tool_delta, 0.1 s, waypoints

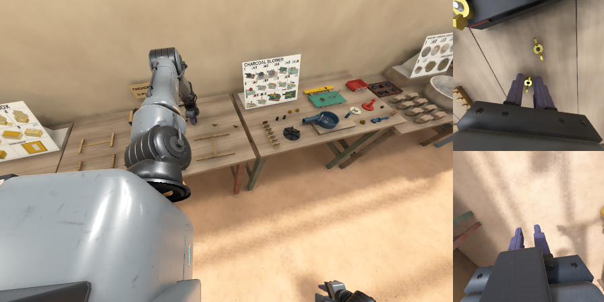R 404 835 -164, 0 100 0, 9 -1 -100, 24. L -221 770 719, 0 100 0, 20 0 98, 24. Base. Head 85 58. Camera 1606, 0 85 53, 100 0 0

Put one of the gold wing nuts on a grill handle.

R500500501500500500500 L500500501500500501476 B500500500 E497500
